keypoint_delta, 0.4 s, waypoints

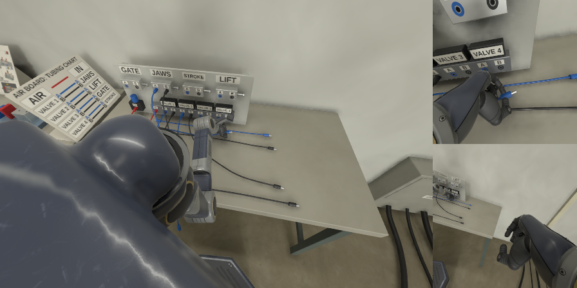R 571 245 -215, -28 90 35, 30 -26 92, 10, tips 17 29 106, 18 64 108, 6 44 74, -10 40 66, -21 39 59. L 50 639 604, 45 89 3, 7 0 -100, 1, tips 18 -36 106, 19 -58 108, 7 -45 63, -10 -42 57, -22 -41 52. Base. Head 50 50. Camera 1516, 0 77 64, 100 0 0

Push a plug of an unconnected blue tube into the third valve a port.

R500500501502499503499501495t500501499i500500500m500500500r500500500l500501499 L468489489497499539488499528t503478486i504521486m500500501r500499499l500499499 B500500500 E499500
